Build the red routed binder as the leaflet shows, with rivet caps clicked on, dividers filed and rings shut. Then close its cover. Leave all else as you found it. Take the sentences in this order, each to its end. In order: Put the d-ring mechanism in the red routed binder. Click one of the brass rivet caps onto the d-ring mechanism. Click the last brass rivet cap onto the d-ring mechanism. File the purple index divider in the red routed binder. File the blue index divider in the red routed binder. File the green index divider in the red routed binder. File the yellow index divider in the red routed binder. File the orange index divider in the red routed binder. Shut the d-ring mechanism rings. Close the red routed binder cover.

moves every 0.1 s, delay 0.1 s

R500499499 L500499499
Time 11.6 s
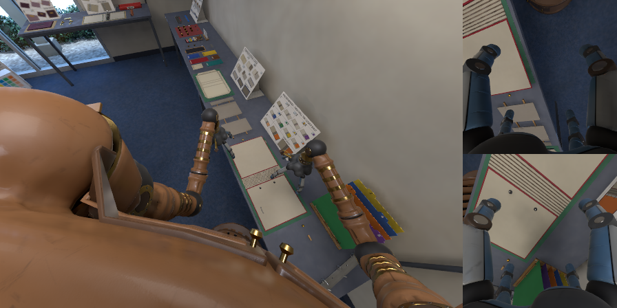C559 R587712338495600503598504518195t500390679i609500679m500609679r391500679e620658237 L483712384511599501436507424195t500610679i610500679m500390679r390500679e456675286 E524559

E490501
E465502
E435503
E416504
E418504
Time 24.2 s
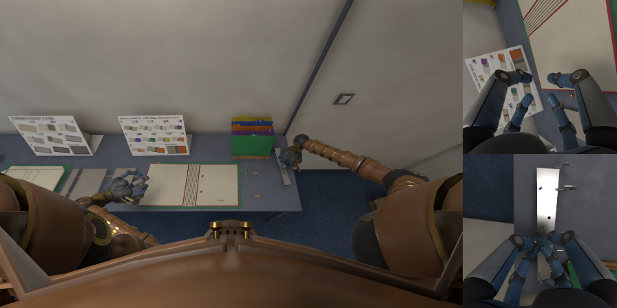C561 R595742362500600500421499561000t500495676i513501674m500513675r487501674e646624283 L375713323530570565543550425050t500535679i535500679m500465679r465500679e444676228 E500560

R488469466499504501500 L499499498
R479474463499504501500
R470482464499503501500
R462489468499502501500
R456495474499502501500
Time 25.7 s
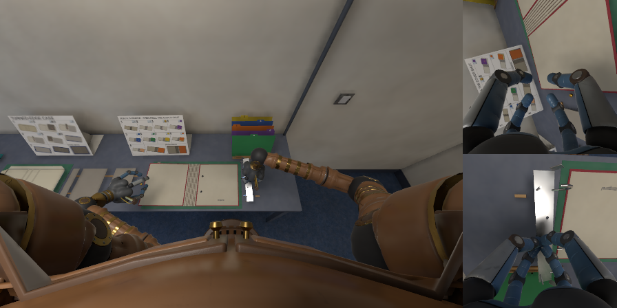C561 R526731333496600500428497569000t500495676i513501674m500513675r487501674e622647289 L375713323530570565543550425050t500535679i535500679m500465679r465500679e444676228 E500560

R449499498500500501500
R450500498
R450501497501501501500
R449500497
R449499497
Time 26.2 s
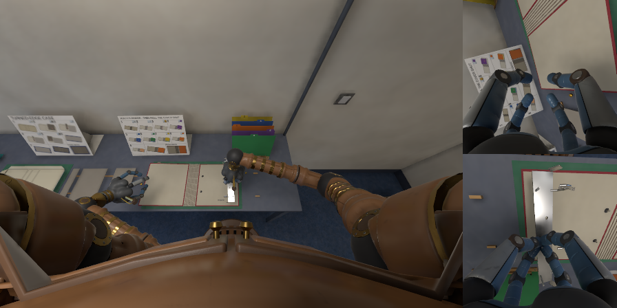C561 R497731333496600500428497570000t500495675i513501674m500513675r489501674e598656296 L375713323530570565543550425050t500535679i535500679m500465679r465500679e445676228 E500560

R450498497r513499492e457506513
R451497498501501502500r509500494e458503514
R453500499t500511493e458505507
R455504500e456509497
R458512500
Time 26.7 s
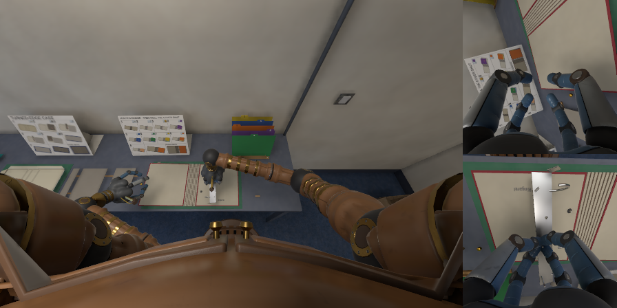C561 R470732332495600499429497570000t500495675i513501674m501513675r491500673e572659300 L375713323530570565543550425050t500535679i535500679m500465679r465500679e445676228 E500560

R460521499
R471522500502501501500
R489517501
R500510502r511500493
hold
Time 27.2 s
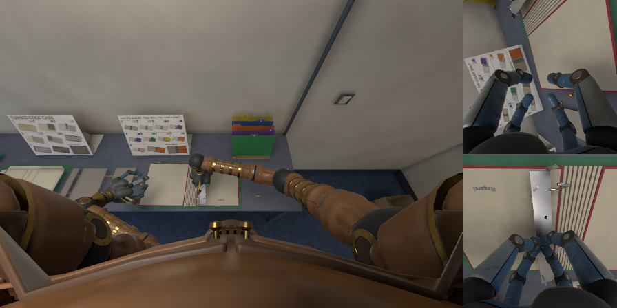C561 R458743332496600500430497571000t500495676i513501674m500513675r491501673e560659301 L375713323530570565543550425050t500535679i535500679m500465679r465500679e446676228 E500560

hold
hold
hold
hold
hold
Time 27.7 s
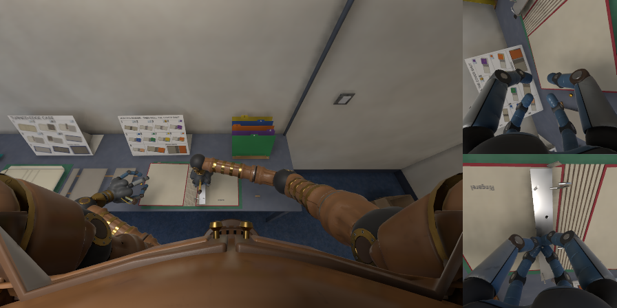C561 R458743332495600500430496571000t500495676i513501674m500513675r491501673e560659301 L375713323530570565543550425050t500535679i535500679m500465679r465500679e445676228 E500560

R502499500
hold
hold
hold
R502500499499501503500m500485491
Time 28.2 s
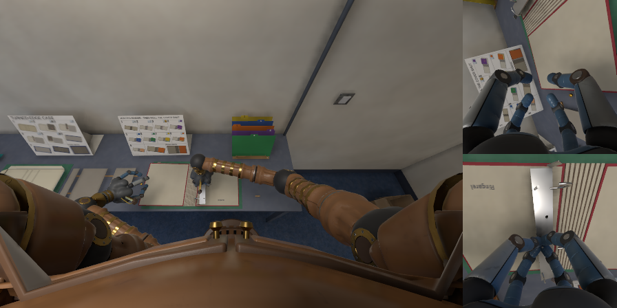C561 R458743333495600500430496571000t500495676i513501674m500513675r491501673e560659301 L375713323530570565543550425050t500535679i535500679m500465679r465500679e445676228 E500560

R503500499498502505500
R504500499497502506500
R504500499497502506500m500484490
R503501500498502506500
R502501500498502506500
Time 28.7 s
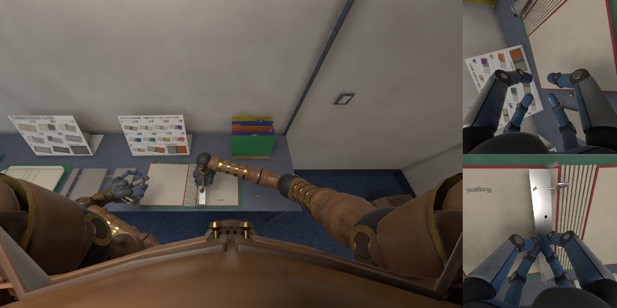C561 R459743333484599496433492574000t500495676i513501674m500514675r491501673e566662296 L375713323530570565543550425050t500535679i535500679m500465679r465500679e445676228 E500560

R502500499497502506500
R503500499497502506500
hold
hold
hold
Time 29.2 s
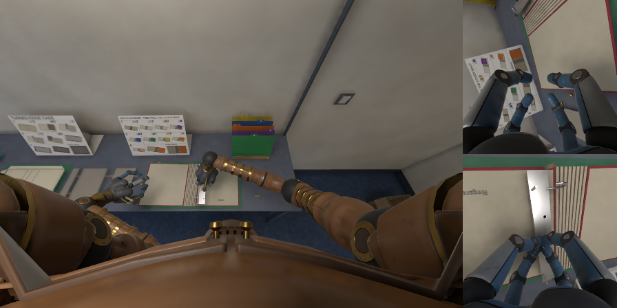C561 R459744333477597493436490576000t500495676i513502674m501513675r491501673e569664292 L375713323530570565543550425050t500535679i535500679m500465679r465500679e445676228 E500560

hold
R500500499500501501500
R499500498500502501500
R499500498501502500500m499484491
R499500498501502500500
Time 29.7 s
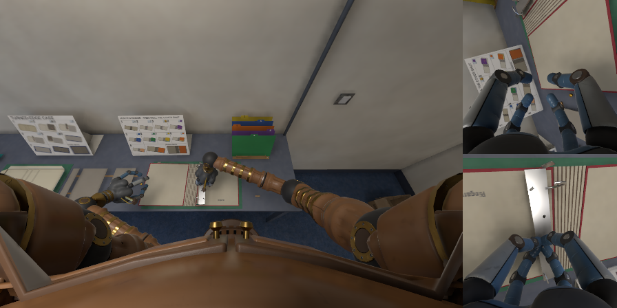C561 R458744332476597494437490577000t500495676i512502674m501513675r491501673e568665291 L375713323530570565543550425050t500535679i535500679m500465679r465500679e445676228 E500560

R500500499
Rm499484490
hold
Rt500512493i485498491
hold
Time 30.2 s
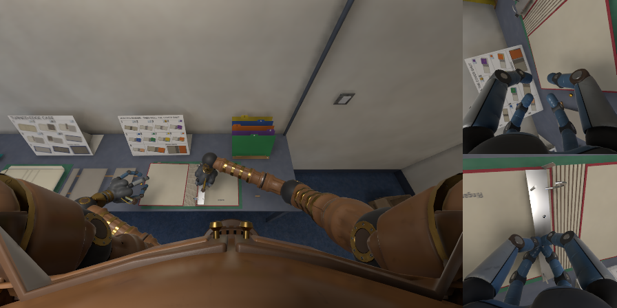C561 R458744332476597494438490578000t500495676i512502674m500513676r491501673e568665291 L375713323530570565543550425050t500535679i535500679m500465679r465500679e445676228 E500560

hold
Rt500512492
R502499498
Rm500484490
hold
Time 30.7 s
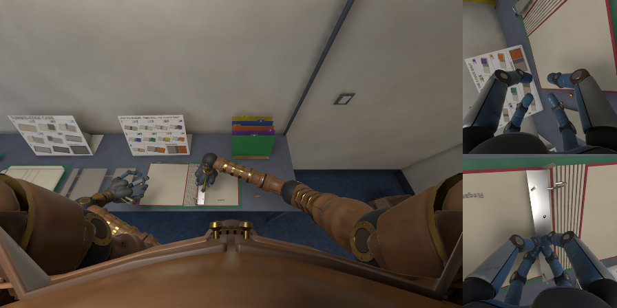C561 R458744332476597494438490578000t500495676i512502674m500513676r491502673e569665291 L375713323530570565543550425050t500535679i535500679m500465679r465500679e445676228 E500560

hold
hold
R501500500
R501502500e500497505
R501502499500501500500r511498492
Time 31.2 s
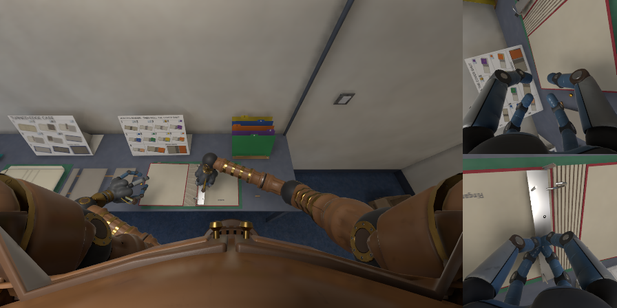C561 R458745332476597494438490578000t500495676i511502674m499513676r492502673e569665292 L375713323530570565543550425050t500535679i535500679m500465679r465500679e445676228 E500560

R501502499
R502502499500499500500
R502502500
R502502500
R502502500500499500500
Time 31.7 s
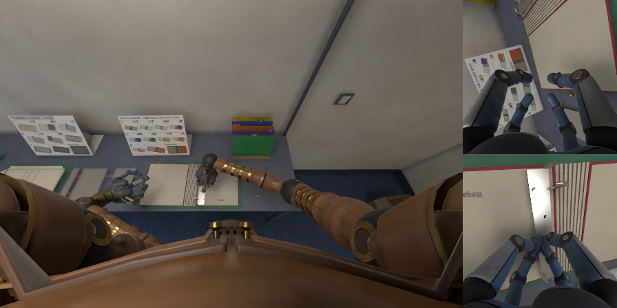C561 R459747332476597494438490578000t500495676i510502674m499513676r491502673e568665292 L375713323530570565543550425050t500535679i535500679m500465679r465500679e445676228 E500560

R502502499
R502501499500499501500
hold
R501500499
hold
Rm502484490r511499493
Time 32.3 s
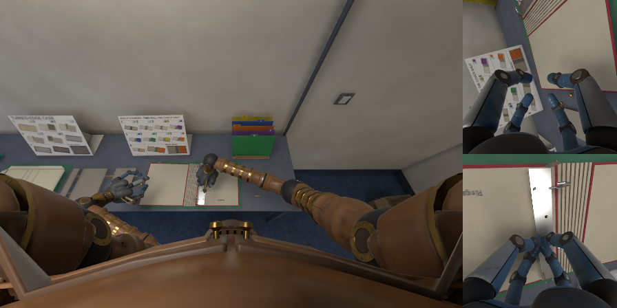C561 R459748333476597493437490577000t500494676i511501674m499514676r491501673e568665292 L375713323530570565543550425050t500535679i535500679m500465679r465500679e445676228 E500560

Rt500506496i493499496m501492495r506500496
Rt500499500i500501500m500499500r500499500
Ri501500500m500501500r499500500
R501501499t500498500i502500500m500501500r498500500
Ri502500500m500501500r498500500
Rt500499500
R501499499t500494501i506500501m500505500r494500501
Rt500485502i511499503m500513501r488499503
Rt500485502i511499504m500511502r488499504
